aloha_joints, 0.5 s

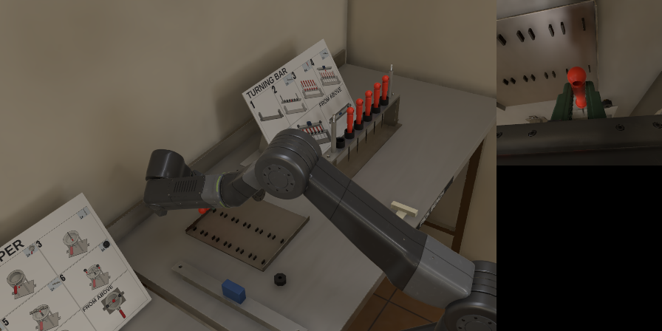R joints -53 65 44 -31 80 114, 605 439 71, 33 -40 -85, 79 61 3, 16. Torso joints 405. Base. Camera -460 473 962, 80 -11 -59, -20 -98 -9
[-0.921, 1.128, 0.771, -0.539, 1.400, 1.984, 0.14, 0.405, 0.000, 0.000, 0.000]

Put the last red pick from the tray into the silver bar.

[-0.809, 1.011, 0.784, -0.363, 1.408, 1.995, 0.06, 0.405, 0.000, 0.000, 0.000]
